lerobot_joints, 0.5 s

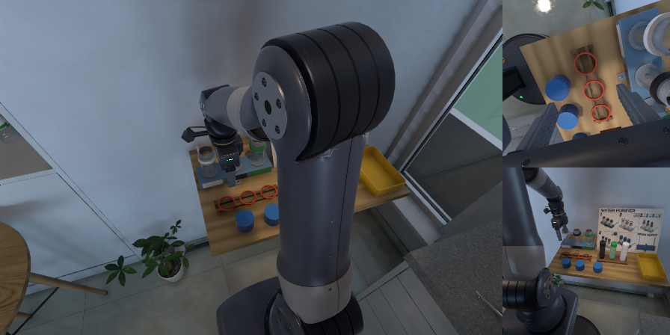R joints -9 24 95 0 61 98, 454 64 185, 0 0 -100, 100 2 0, 80. Torso joints 547. Base. Head -17 50. Camera 15 131 719, 62 -19 -76, -30 -95 0
{"j1.pos": -9.3, "j2.pos": 23.7, "j3.pos": 95.2, "j4.pos": -0.2, "j5.pos": 61.1, "j6.pos": 98.5, "grip.pos": 73, "t1.pos": 547.2, "forward.pos": 0.0, "left.pos": 0.0, "turn_left.pos": 0.0, "pan.pos": -17.3, "tilt.pos": 49.8}

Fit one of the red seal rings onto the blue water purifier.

{"j1.pos": -10.0, "j2.pos": 24.5, "j3.pos": 94.7, "j4.pos": 0.3, "j5.pos": 60.8, "j6.pos": 100.5, "grip.pos": 73, "t1.pos": 547.2, "forward.pos": 0.1, "left.pos": 0.0, "turn_left.pos": 0.0, "pan.pos": -17.3, "tilt.pos": 49.7}
